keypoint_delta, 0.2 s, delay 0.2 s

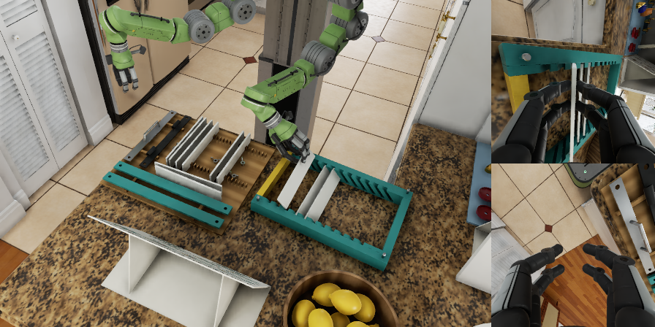R -408 918 1274, 0 100 0, 53 0 -85, 29, tips 18 -23 147, 18 23 147, -18 23 147, -18 -22 146. L 220 972 974, 65 70 -28, 61 -71 -35, 1, tips 18 9 146, 18 -8 147, -18 -8 147, -18 9 147. Base. Camera 1053, 2 72 69, 100 -3 0

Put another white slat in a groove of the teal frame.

R499500499i500500500m500500500r500500500 L500502495497504500502497497t500487494i500520490m500519490r500480490 B500500500
